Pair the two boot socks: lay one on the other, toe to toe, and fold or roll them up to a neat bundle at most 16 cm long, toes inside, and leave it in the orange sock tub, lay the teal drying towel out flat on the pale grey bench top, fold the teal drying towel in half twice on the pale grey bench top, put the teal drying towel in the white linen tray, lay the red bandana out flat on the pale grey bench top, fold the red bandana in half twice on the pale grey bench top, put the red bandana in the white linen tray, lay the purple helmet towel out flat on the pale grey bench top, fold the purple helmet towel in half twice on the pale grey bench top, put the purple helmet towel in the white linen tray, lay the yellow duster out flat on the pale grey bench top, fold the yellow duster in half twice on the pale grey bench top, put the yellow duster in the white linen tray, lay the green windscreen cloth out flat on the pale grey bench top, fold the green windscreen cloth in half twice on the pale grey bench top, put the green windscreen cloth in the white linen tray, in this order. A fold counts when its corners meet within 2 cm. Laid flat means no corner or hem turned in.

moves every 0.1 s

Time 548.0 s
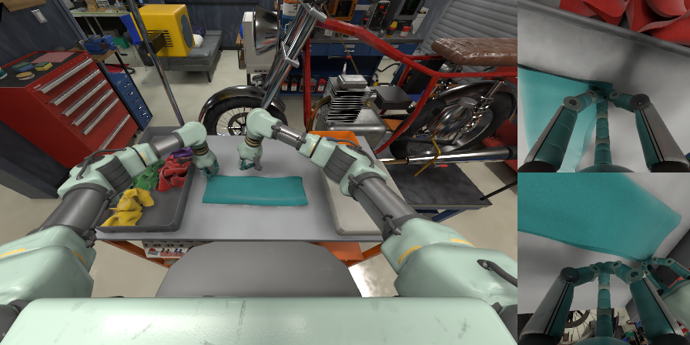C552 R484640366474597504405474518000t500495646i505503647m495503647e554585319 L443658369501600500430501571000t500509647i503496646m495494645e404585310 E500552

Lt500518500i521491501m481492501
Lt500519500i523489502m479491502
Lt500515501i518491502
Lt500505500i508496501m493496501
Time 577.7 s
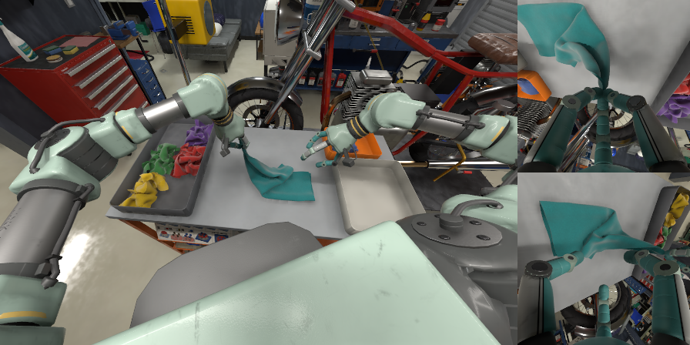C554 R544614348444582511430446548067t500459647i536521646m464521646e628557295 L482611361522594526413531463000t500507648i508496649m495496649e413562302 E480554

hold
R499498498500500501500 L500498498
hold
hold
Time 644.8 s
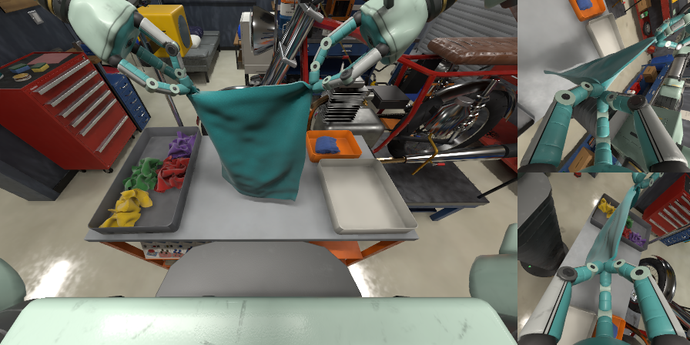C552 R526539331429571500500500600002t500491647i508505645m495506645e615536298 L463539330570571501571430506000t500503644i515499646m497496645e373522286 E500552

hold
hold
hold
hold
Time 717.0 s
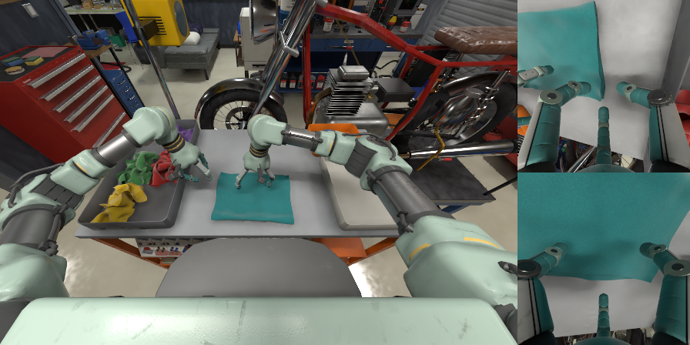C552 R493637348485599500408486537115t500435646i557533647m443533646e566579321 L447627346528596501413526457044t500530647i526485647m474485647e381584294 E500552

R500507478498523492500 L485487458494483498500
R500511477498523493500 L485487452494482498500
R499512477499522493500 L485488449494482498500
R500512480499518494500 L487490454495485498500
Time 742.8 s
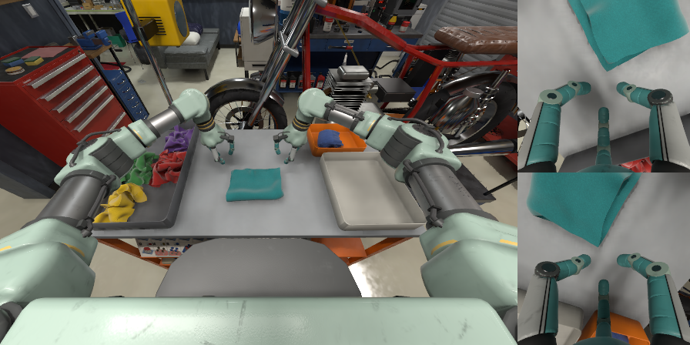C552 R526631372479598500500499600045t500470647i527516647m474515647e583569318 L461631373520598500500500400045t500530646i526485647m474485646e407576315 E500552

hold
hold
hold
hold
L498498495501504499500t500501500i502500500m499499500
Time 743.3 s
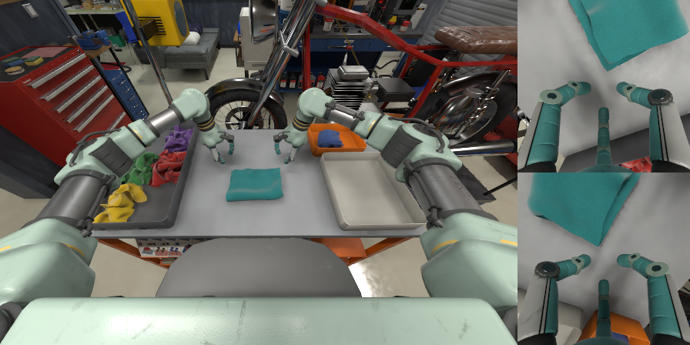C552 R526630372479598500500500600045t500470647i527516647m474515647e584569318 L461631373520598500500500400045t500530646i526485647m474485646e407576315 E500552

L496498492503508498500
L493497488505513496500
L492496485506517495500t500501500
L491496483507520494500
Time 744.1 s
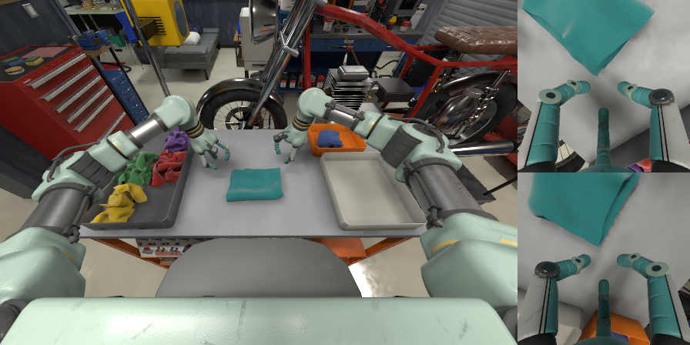C552 R526630372479598500500500600045t500470647i527516647m474515647e584569318 L457630365531595503465514407048t500532646i528485647m473484646e396580307 E500552

L494499481507521494500
L495499481507521494500
L496498481507521494500
L497499480508521493500
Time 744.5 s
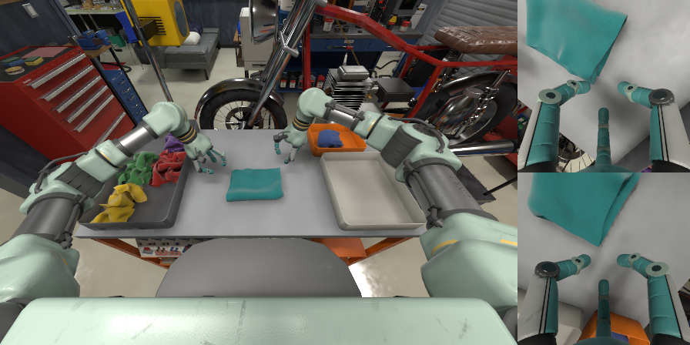C552 R526630372479598500500500600045t500470647i527516647m474515647e584569318 L456630360537593502448523418048t500532646i528485647m473484646e390584302 E500552

L498499480508521493500
L499500480510520493500
L500500480511519493500
L501502479512519493500
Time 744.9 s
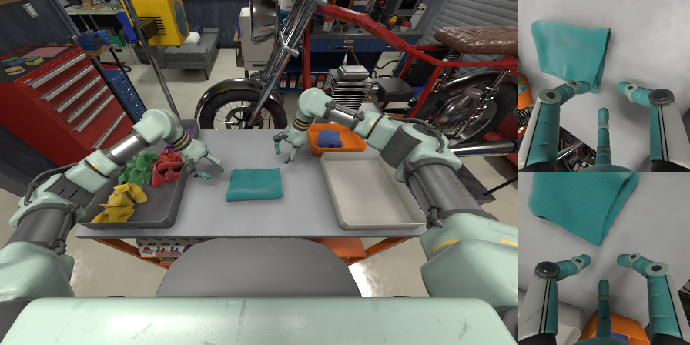C552 R526630372479598500500500600045t500470647i527516647m474515647e584569318 L455630353546589502431537437048t500532646i528485647m473484646e385587296 E500552

L501503479512519492500
L501504478512519492500e493519479
L502505479511518492500
L502506478511518492500
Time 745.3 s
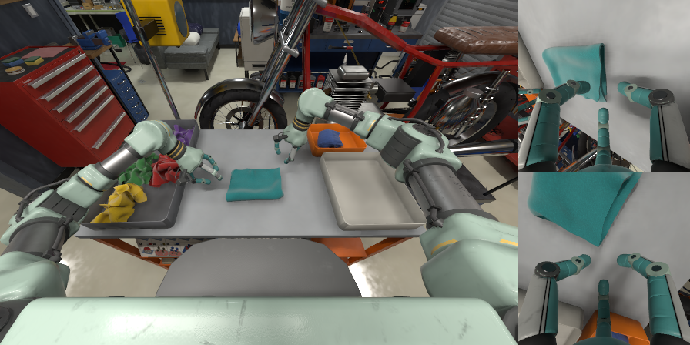C552 R526630372479598500500500600045t500470647i527516647m474515647e584569318 L456631348553585503425549456048t500532646i528485647m473484646e382593289 E500552

L502507478512518492500
L502509478512519492500
L503510479512518493500
L510516480511517493500
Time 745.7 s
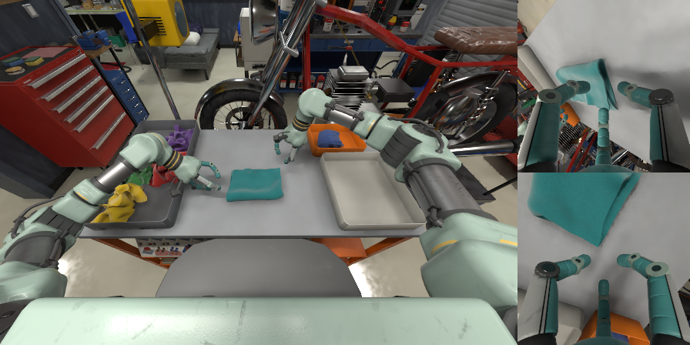C552 R526631372479598500500500600045t500470647i527516647m474515647e584569318 L457634340562579502423561482048t500532646i528485647m473484646e380598282 E500552

L517520481510514494500
L521522484508511495500
L520518488506507497500
L513511493
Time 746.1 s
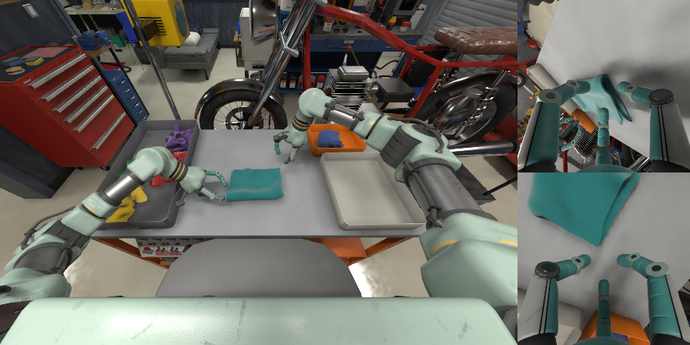C552 R526631372479598500500500600045t500470647i527516647m474515647e584569318 L462641335566575501425566499048t500532646i528485647m473484646e382605277 E500552

hold
L503500498
hold
hold
hold
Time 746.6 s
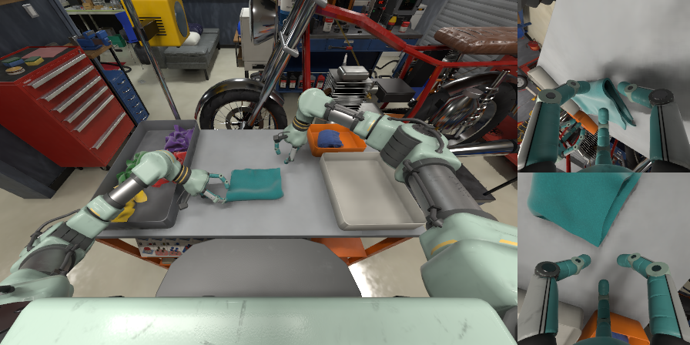C552 R526631372479598500500500600045t500470647i527516647m474515647e583569318 L464642334567574501426567500048t500532646i528485647m473484646e383606277 E500552

hold
hold
L501499500
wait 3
L500499506t500497500i497501500m502502500
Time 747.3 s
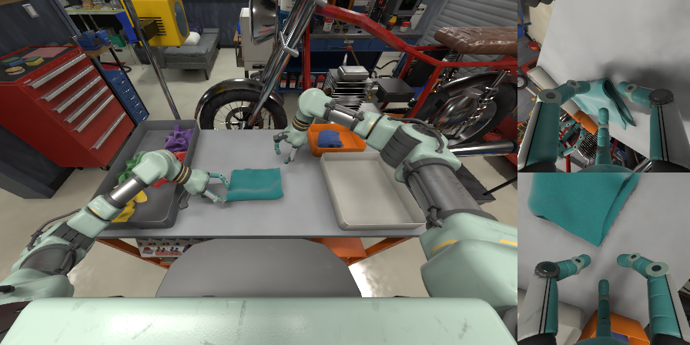C552 R526631372479598500500500600045t500470647i527516647m474515647e583569318 L464642334567574501426567500048t500532646i528485647m473484646e383606277 E500552

L499499513t500495499i493504498m506504499
L499499524t500497500i497501500m502502500
L499499531t500493498i491505497m509505497
L500499536t500501501i502499501m499499501
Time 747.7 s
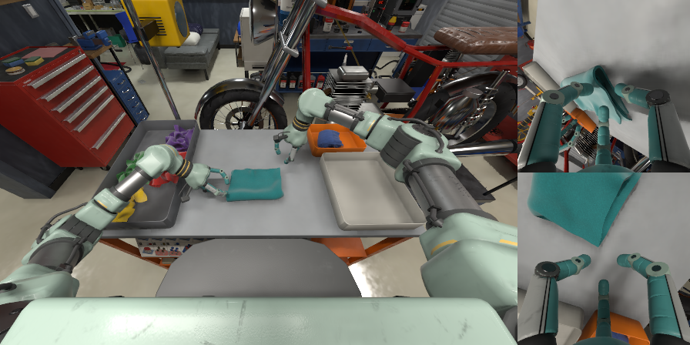C552 R526631372479598500500500600045t500470647i527516647m474515647e584569318 L464643342567574500426567500034t500526645i521488645m479488645e386606281 E500552

L501499537m498499501
L502499537
L502499536t500501500
L505500536
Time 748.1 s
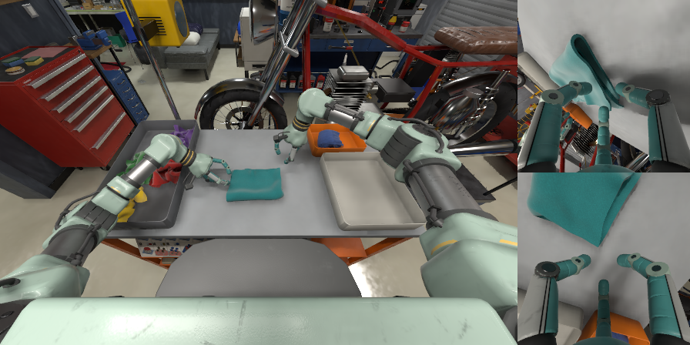C552 R526631372479598500500500600045t500470647i527516647m474515647e583569318 L464643355567574500426567500041t500529647i525486647m475486647e392605289 E500552

L508501534
L512503525
L513504514
L510503504
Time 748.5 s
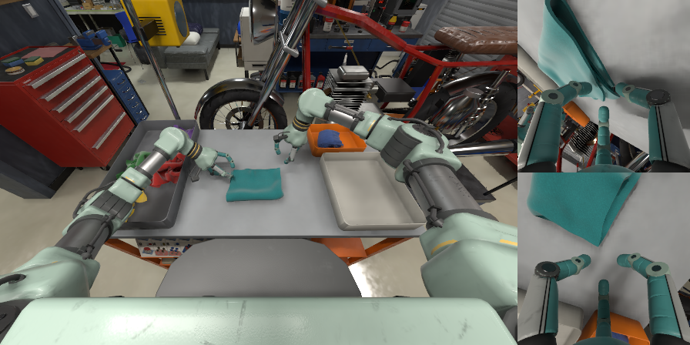C552 R526631372479598500500500600045t500470647i527516647m474515647e583569318 L467644362567574500426567500041t500528646i525486647m475486647e400604296 E500552

hold
hold
hold
hold
L502499499
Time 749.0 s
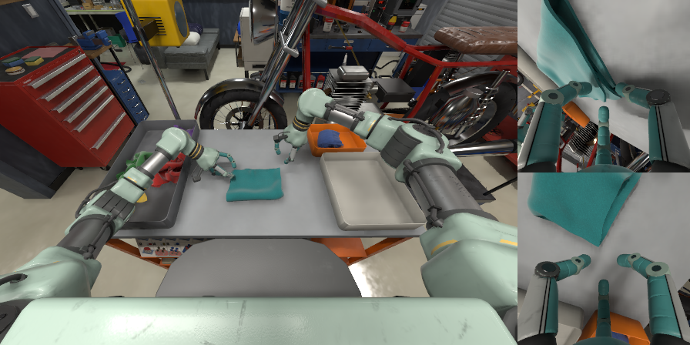C552 R526631372479598500500500600045t500470647i527516647m474515647e584569318 L468645363567574501426567500041t500528646i525486647m475486647e401604297 E500552

L503499499
L506499499
L507498498
L508497498
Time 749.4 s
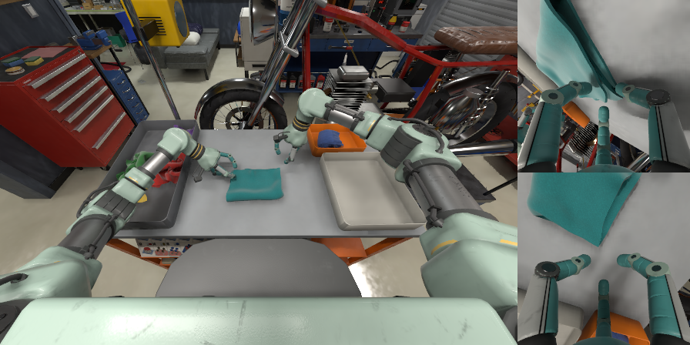C552 R526631372479598500500500600045t500470647i527516647m474515647e583569318 L469645363567574501426567500041t500528646i525486647m475486647e401604297 E500552

L507496499
L506495499
L506494499e507502504
L506494499
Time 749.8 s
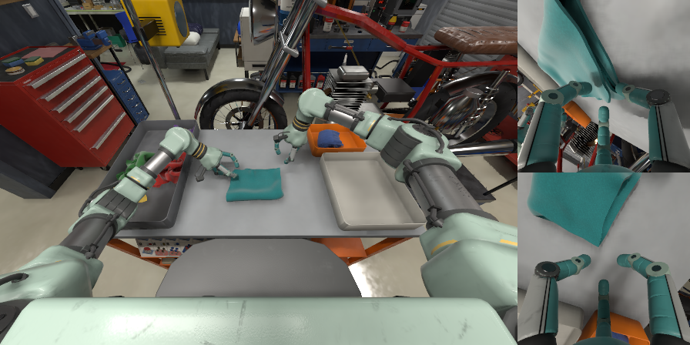C552 R526631372479598500500500600045t500470647i527516647m474515647e583569318 L471644363567574501426567500041t500529646i525486647m475486647e402604298 E500552

L506495499
R500498499 L505495499
hold
L502497499
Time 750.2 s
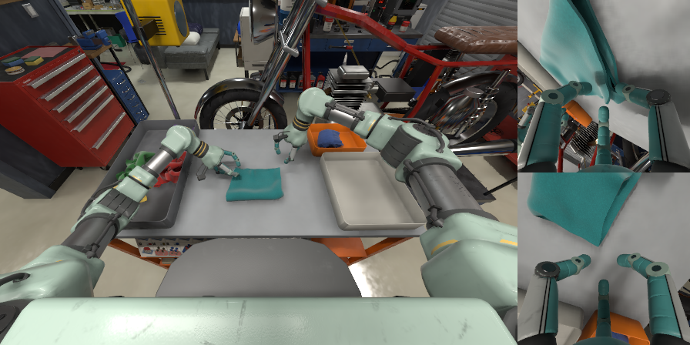C552 R526630372479598500500500600045t500470647i527516647m474515647e583569318 L473642363567574501426567500041t500529646i525486647m475486647e403604298 E500552

hold
hold
L501497499
L501496500
L501494500
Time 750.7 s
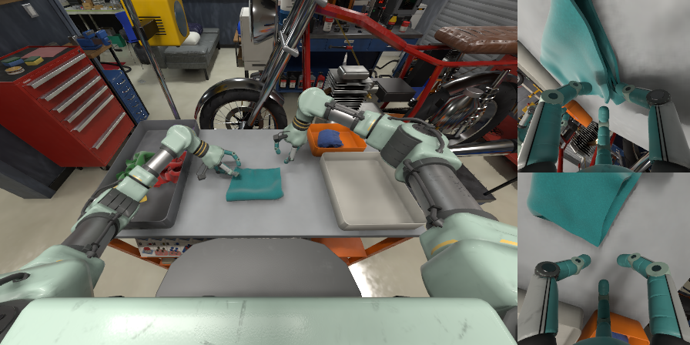C552 R526630372479598500500500600045t500470647i527516647m474515647e583569318 L473642363567574501426567500041t500529646i525486647m475486647e403604298 E500552

L501494500
hold
L500496499
hold
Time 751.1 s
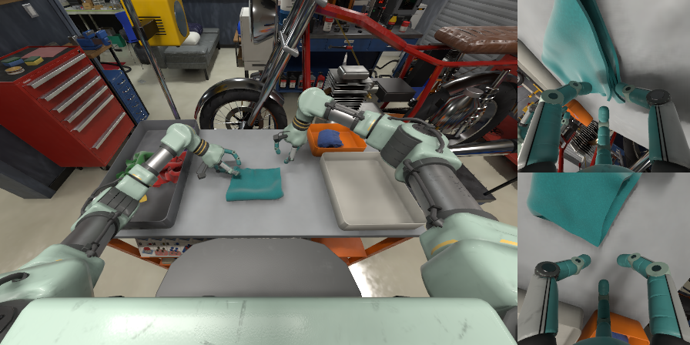C552 R526630372479598500500500600045t500470647i527516647m474515647e583569318 L473641363567574501426567500041t500529646i525486647m475486647e403603299 E500552

hold
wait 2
L500498500
L500498501
L500497503
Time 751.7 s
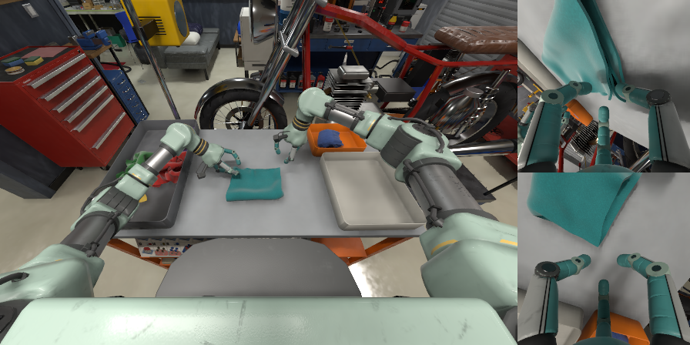C552 R526630372479598500500500600045t500470647i527516647m474515647e583569318 L473640364567574501426567500041t500529646i525486647m475486647e403603299 E500552

L501497504
L501496505
L501496505
L500496505
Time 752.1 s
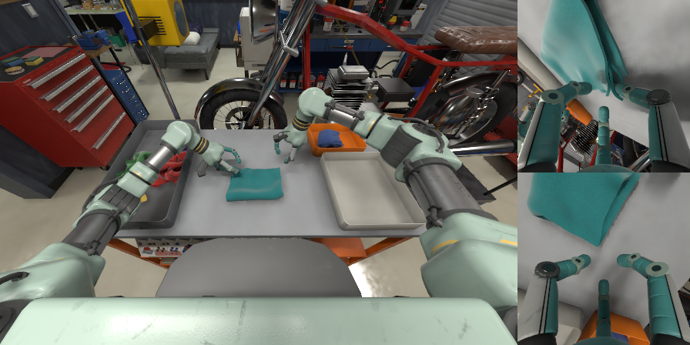C552 R526630372479598500500500600045t500470647i527516647m474515647e583569318 L473640365567574501426567500041t500529646i525486647m475486647e404602300 E500552

hold
L500498501
hold
hold
L501498497
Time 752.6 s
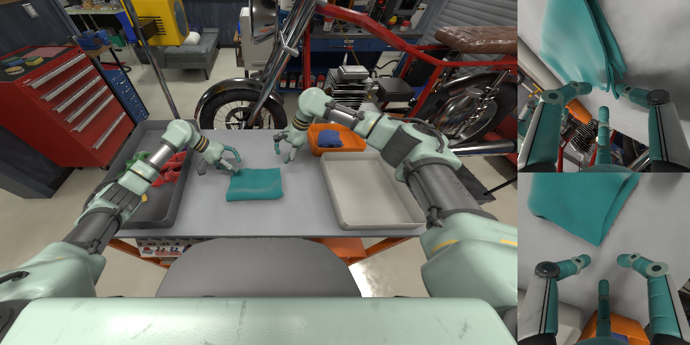C552 R526630372479598500500500600045t500470647i527516647m474515647e583569318 L473639367567574501426567500041t500529646i525486647m475486647e405602301 E500552

L502498496
L502498494
L503498492
L503498491
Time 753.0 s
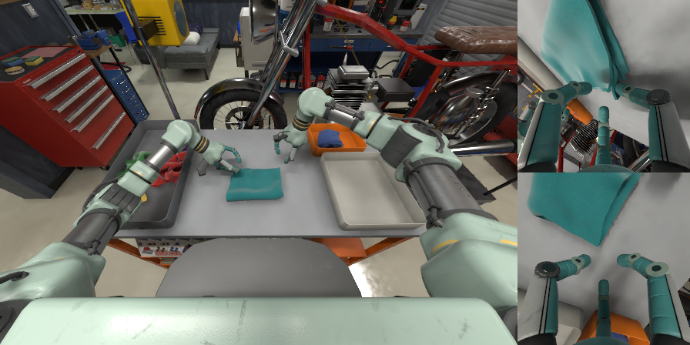C552 R526630372479598500500500600045t500470647i527516647m474515647e583569318 L474639365567574501425567500041t500529646i525486647m475486647e404602300 E500552

L503499491500500499500
L502499491
L502500492
L501499493
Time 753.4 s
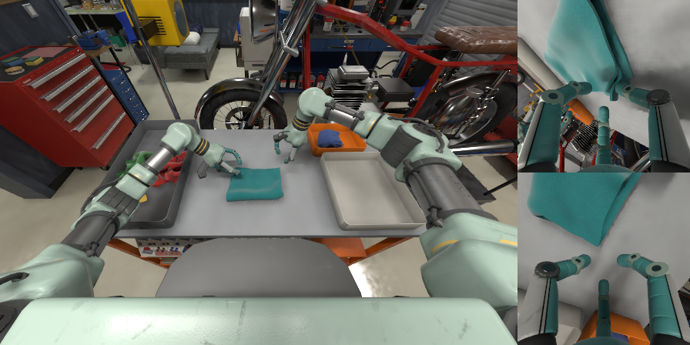C552 R526630372479598500500500600045t500470647i527516647m474515647e583569318 L475639363567574501426567500041t500529646i525486647m475486647e403603299 E500552

L501500494
hold
hold
hold
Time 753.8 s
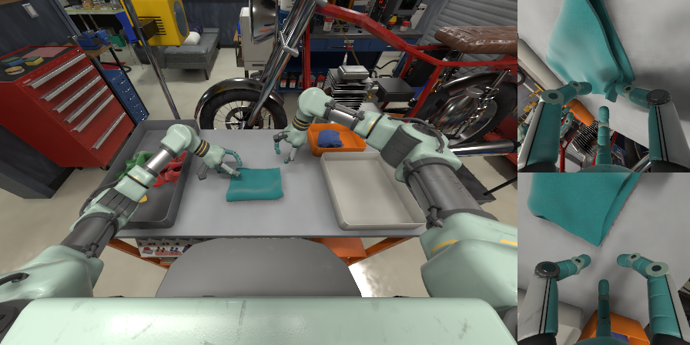C552 R526630372479598500500500600045t500470647i527516647m474515647e583569318 L475640362567574501426567500041t500529646i525486647m475486647e403604298 E500552

hold
Lt500495500i495502500m504502500
hold
Lt500495500i495503500m505502500
Lt500495500i495503500m505503500
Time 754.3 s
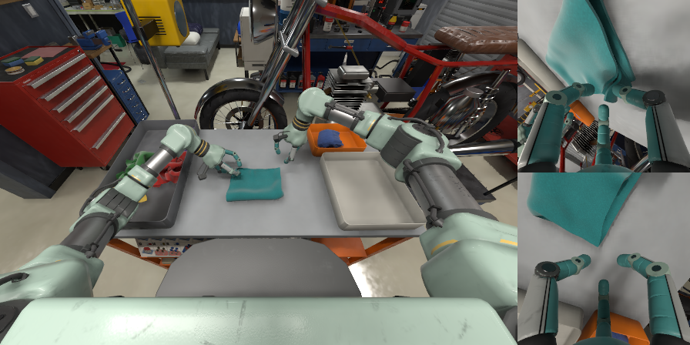C552 R526630372479598500500500600045t500470647i527516647m474515647e583569318 L475640362567574501426567500031t500523646i520488647m479488647e403604298 E500552

Lt500495500i495503500m504503500
Lt500495500i495503500m504503500
Lt500495500i495503500m505503500
Lt500495500i495503500m505502500
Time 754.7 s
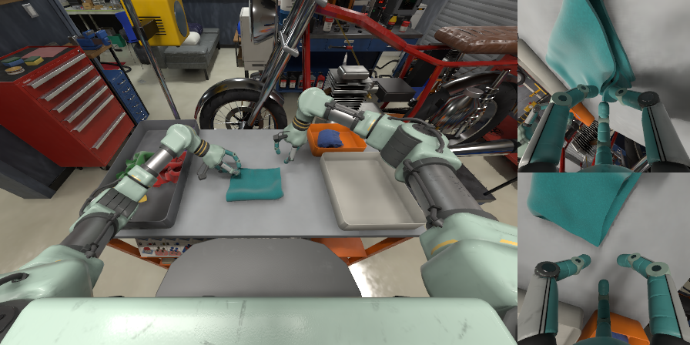C552 R526630372479598500500500600045t500470647i527516647m474515647e583569318 L475640362567574501426567500019t500517646i515492647m484491647e403604298 E500552

Lt500495500i495503500m505503500
Lt500495500i495503500m505503500
Lt500495500i495503499m505503499
Lt500495500i494503499m505503499
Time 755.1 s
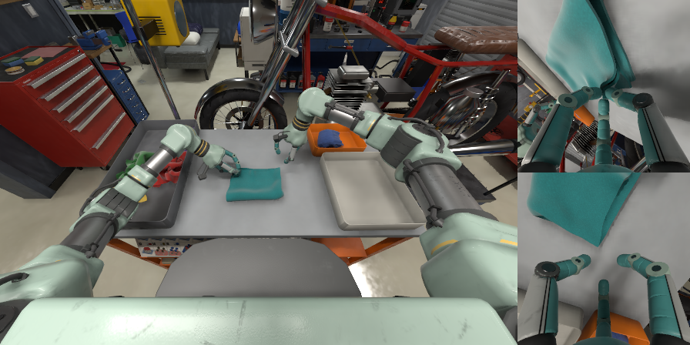C552 R526630372479598500500500600045t500470647i527516647m474515647e583569318 L475640362567574501426567500007t500511647i510495647m490494647e403604298 E500552

Lt500495500i494503500m505503500
Lt500495500
Lt500494499i494504499m505503500
Lt500492499i492505498m507504499
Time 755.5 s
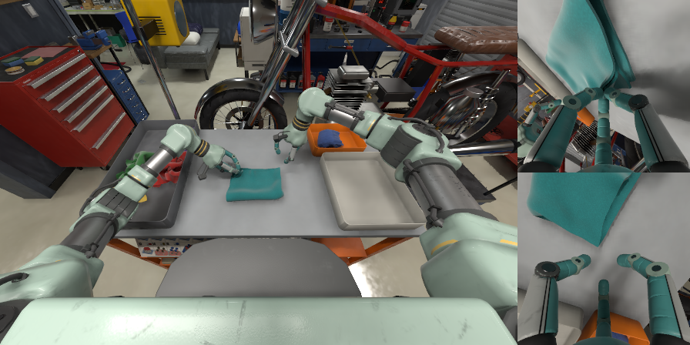C552 R526630372479598500500500600045t500470647i527516647m474515647e583569318 L475640362567574501426567500003t500510649i508495649m491495648e403604298 E500552

Lt500496498i493504497m504502498
Lt500490495i488507493m511506494
Lt500484492i481511488m518510489
Lt500480490i477513485m522513486
Li478513485
hold
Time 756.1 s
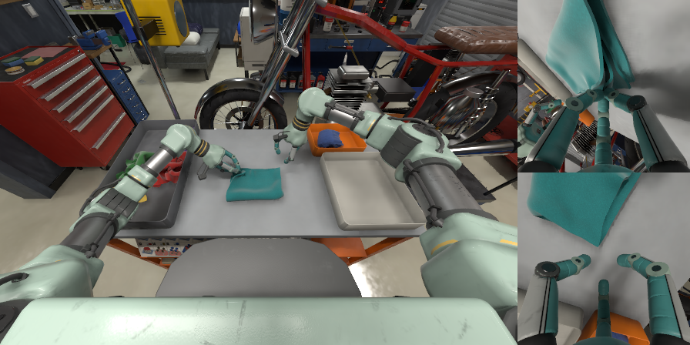C552 R526630372479598500500500600045t500470647i527516647m474515647e583569318 L475640362567574501426567500000t500508649i504495649m492495648e403604298 E500552

hold
L498498498
L496497498
L492496498
L490495497
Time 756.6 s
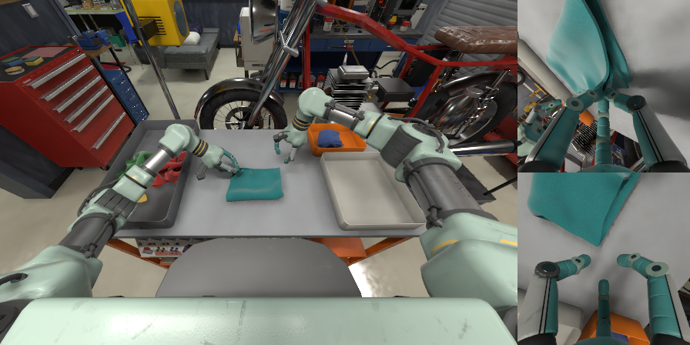C552 R526630372479598500500500600045t500470647i527516647m474515647e583569318 L473639361567574501426567500000t500508649i504495649m492495648e402603298 E500552

L488494496
L488494494
L488494492
L490495490
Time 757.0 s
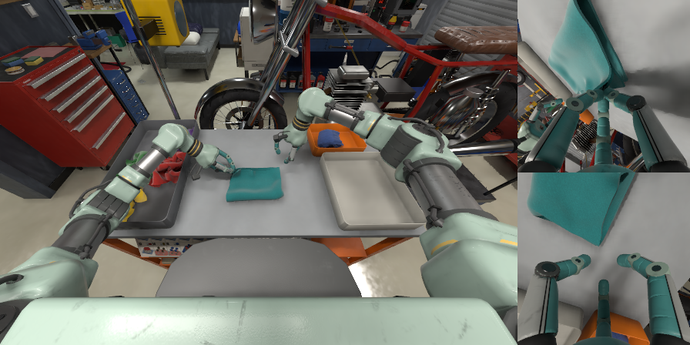C552 R526630372479598500500500600045t500470647i527516647m474515647e583569318 L469638360567574501426567500000t500508649i504495649m492495648e398603296 E500552

L493495490
L496496491
L498497494
hold
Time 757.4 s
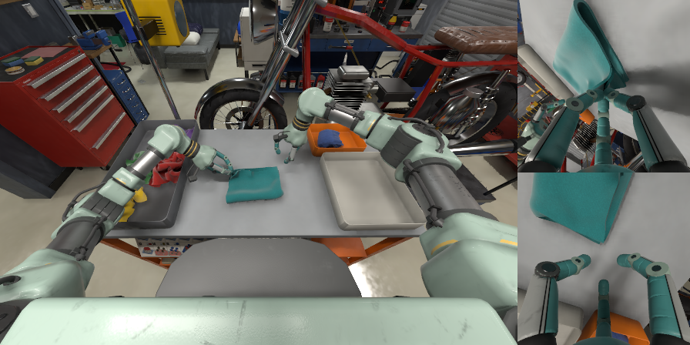C552 R526630372479598500500500600045t500470647i527516647m474515647e583569318 L468637358567574501426567500000t500508649i504495649m492495648e396602294 E500552

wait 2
L501495496500500502500
L502492493500500503500
L503488489500500505500
L504486486500500506500
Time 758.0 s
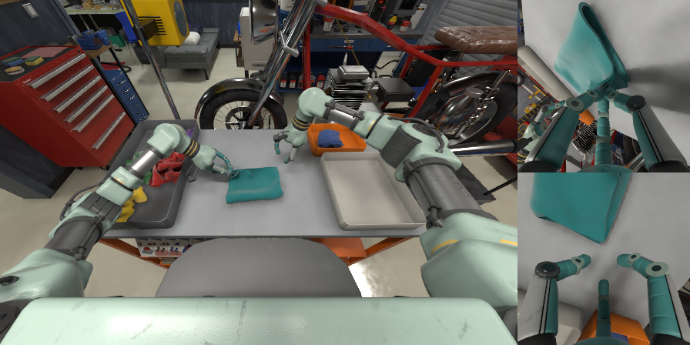C552 R526630372479598500500500600045t500470647i527516647m474515647e583569318 L468636356565576501424565500000t500508649i504495649m492495648e395601294 E500552

L504485484500500507500
L505485482500500507500
L503486482
L502486481
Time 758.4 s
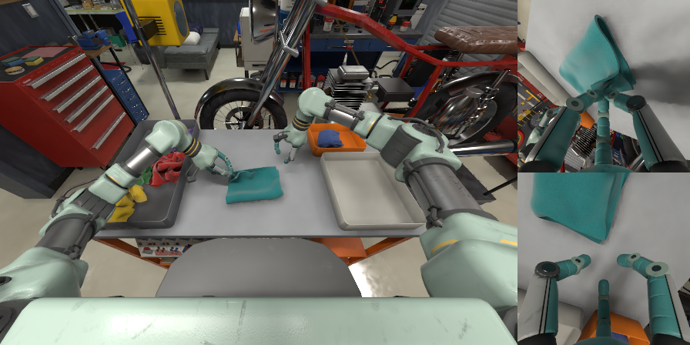C552 R526630372479598500500500600045t500470647i527516647m474515647e583569318 L469631351560580501420560500000t500508649i504495649m492495648e392598295 E500552

L501487480500501501500
L501488480
L501490479
L501493479
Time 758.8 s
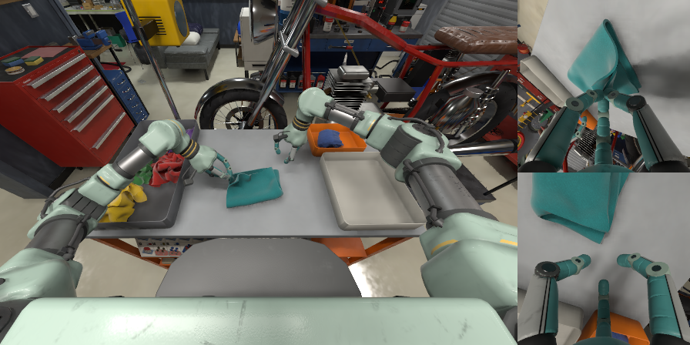C552 R526630372479598500500500600045t500470647i527516647m474515647e583569318 L469628346559581501419559500000t500508649i504495649m492495648e388596293 E500552

L501496478
L501499478
L501500481
L501501485
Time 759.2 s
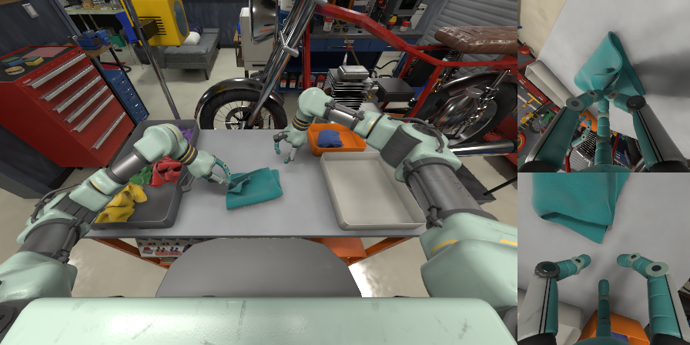C552 R526630372479598500500500600045t500470647i527516647m474515647e583569318 L469627339559581501419559501000t500508649i504495649m492495648e385596290 E500552

hold
hold
hold
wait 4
L501499502
